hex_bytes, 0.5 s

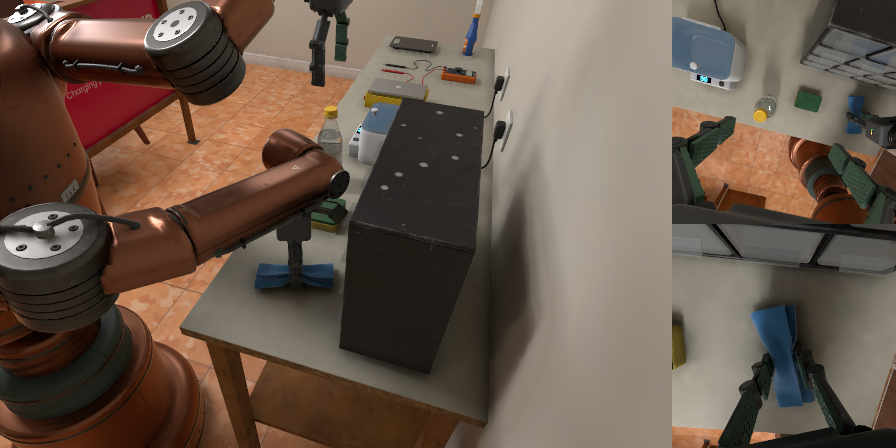R -57 610 550, 0 100 0, 6 0 -100, 36. L -1 312 834, 0 100 0, -29 0 -96, 138. Camera 1434, 3 66 75, 100 -4 0

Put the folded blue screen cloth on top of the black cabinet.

803804667800800800DEC800800800800800800000
